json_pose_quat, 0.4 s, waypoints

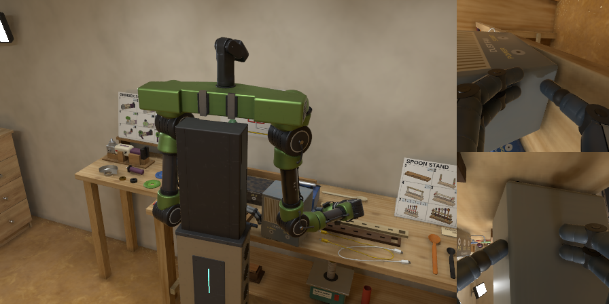R 388 -289 916, -20 80 -57, -97 -24 0, 48, tips 0 -32 131, 12 33 132, -12 33 132. L 320 -58 909, -9 -86 -50, 5 50 -87, 19, tips 0 17 145, 12 -18 147, -12 -20 148. Base. Camera -1279 -429 2030, 87 28 -42, 30 -95 0
{"right": {"position": [0.388, -0.289, 0.916], "rotation": [0.286, -0.699, 0.544, 0.365], "gripper": 0.048, "thumb": [0.000, -0.032, 0.131], "index": [0.012, 0.033, 0.132], "middle": [-0.012, 0.033, 0.132]}, "left": {"position": [0.320, -0.058, 0.909], "rotation": [0.026, -0.044, -0.865, 0.499], "gripper": 0.019, "thumb": [0.000, 0.017, 0.145], "index": [0.012, -0.018, 0.147], "middle": [-0.012, -0.020, 0.148]}, "base": [0.000, 0.000, 0.000]}

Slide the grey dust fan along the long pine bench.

{"right": {"position": [0.392, -0.316, 0.916], "rotation": [0.275, -0.706, 0.550, 0.351], "gripper": 0.043, "thumb": [0.000, -0.029, 0.129], "middle": [-0.012, 0.032, 0.133]}, "left": {"position": [0.320, 0.011, 0.916], "rotation": [0.024, -0.046, -0.881, 0.470], "gripper": 0.021, "index": [0.012, -0.023, 0.149], "middle": [-0.012, -0.016, 0.146]}}
